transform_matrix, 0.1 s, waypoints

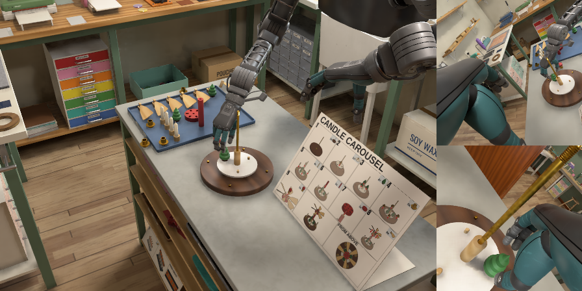R 434 -85 100, 9 -1 -100, 86 51 8, 44, tips 15 18 124, 24 76 125, 6 77 125, -10 42 60. L 400 344 461, 7 -16 -98, -40 90 -18, 96, tips 15 12 123, 21 -106 124, 4 -106 125, -13 -107 122. Base. Camera 1013 968 956, -38 -72 -58, -88 47 -1
right matrix: -0.509 0.855 0.093 0.434 0.859 0.512 -0.009 -0.085 -0.055 0.075 -0.996 0.100; gripper: 0.044; thumb: 0.015 0.018 0.124; index: 0.024 0.076 0.125; middle: 0.006 0.077 0.125; ring: -0.010 0.042 0.060
left matrix: -0.915 -0.398 0.073 0.400 -0.404 0.901 -0.160 0.344 -0.003 -0.176 -0.984 0.461; gripper: 0.096; thumb: 0.015 0.012 0.123; index: 0.021 -0.106 0.124; middle: 0.004 -0.106 0.125; ring: -0.013 -0.107 0.122
base: 0.000 0.000 0.000

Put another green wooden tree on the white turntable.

right matrix: -0.575 0.813 0.094 0.433 0.815 0.579 -0.021 -0.117 -0.072 0.064 -0.995 0.130; gripper: 0.045; thumb: 0.015 0.016 0.124; index: 0.024 0.077 0.125; ring: -0.010 0.041 0.065
left matrix: -0.915 -0.398 0.074 0.400 -0.404 0.901 -0.160 0.344 -0.003 -0.176 -0.984 0.461
base: -0.001 0.000 0.000
